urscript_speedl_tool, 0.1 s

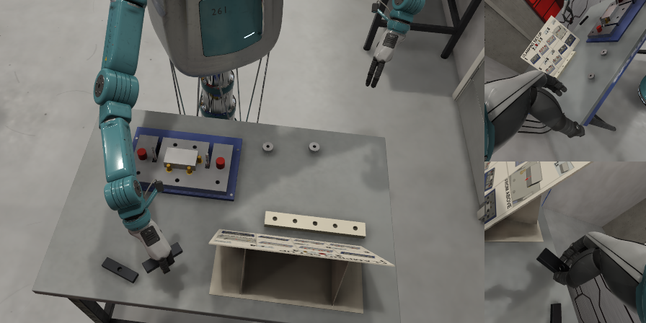R -165 1058 390, 0 100 0, 57 0 -82, 23, tips 15 27 124, 21 65 126, 4 66 125. L 448 951 956, 1 100 0, 41 0 91, 83, tips 15 2 125, 21 -95 126, 4 -96 125. Base. Camera 1180, 3 84 54, 100 -4 0

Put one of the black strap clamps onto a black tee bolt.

speedl(in_tool([-0.001, -0.003, -0.007, 0.00, 0.00, 0.00]), a=5) # right
rq_move(234) # right
set_thumb([0.000, 0.000, 0.000]) # right
set_index([0.000, 0.000, 0.000]) # right
set_middle([0.000, 0.000, 0.000]) # right
speedl(in_tool([0.000, 0.000, -0.010, 0.00, 0.00, 0.00]), a=5) # left
rq_move(36) # left
set_thumb([0.000, 0.000, 0.000]) # left
set_index([0.000, 0.000, 0.000]) # left
set_middle([0.000, 0.000, 0.000]) # left
set_base([0.000, 0.000, 0.00])
